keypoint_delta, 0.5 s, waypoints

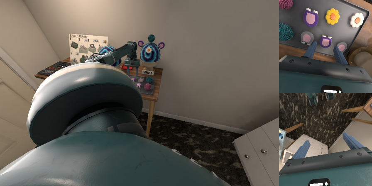R 338 67 107, 0 100 0, -49 0 87, 110. L -56 424 651, -2 100 -10, -98 0 18, 56. Base. Head 61 44. Camera 1335, 0 70 71, 100 0 0

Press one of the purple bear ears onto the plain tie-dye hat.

R500500500 L499542498499500500499500499 B500500500 E500500
